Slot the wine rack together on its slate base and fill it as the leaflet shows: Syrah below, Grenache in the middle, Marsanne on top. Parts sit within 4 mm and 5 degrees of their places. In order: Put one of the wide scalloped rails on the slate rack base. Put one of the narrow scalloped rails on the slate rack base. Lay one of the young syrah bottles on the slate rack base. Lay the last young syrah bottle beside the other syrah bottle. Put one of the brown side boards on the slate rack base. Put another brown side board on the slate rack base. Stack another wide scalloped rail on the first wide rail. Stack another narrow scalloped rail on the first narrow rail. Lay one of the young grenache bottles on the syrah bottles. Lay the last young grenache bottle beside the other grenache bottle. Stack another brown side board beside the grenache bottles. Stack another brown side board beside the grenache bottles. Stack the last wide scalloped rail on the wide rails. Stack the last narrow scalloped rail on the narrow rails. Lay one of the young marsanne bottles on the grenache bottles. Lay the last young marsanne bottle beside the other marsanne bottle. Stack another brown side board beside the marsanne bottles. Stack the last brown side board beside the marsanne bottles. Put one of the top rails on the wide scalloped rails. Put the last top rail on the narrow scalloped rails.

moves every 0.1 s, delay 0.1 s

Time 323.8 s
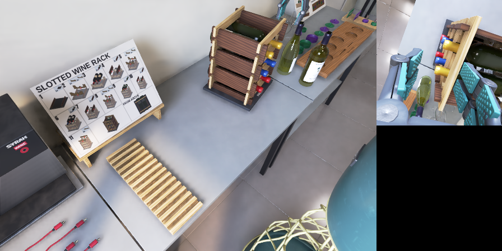C551 R598613474498600501419498559061e718558454

R504493489
hold
hold
hold
hold
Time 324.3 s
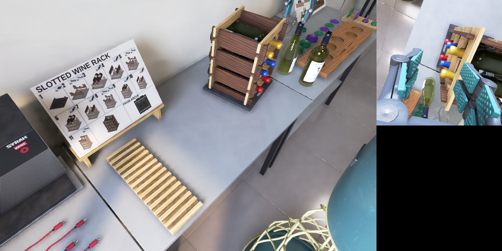C551 R599610470498600501419498559061e719558454

hold
hold
hold
hold
hold
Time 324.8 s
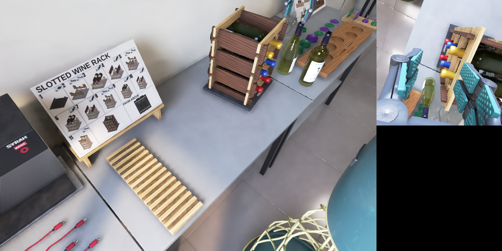C551 R599610470499600500419499559061e719558454

hold
hold
hold
hold
hold
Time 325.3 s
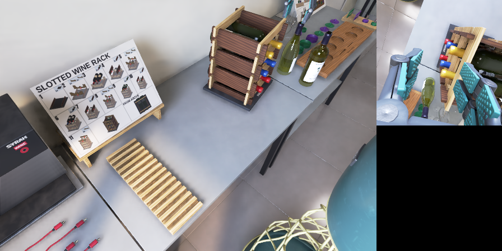C551 R599610470499600500419499559061e719558454

done
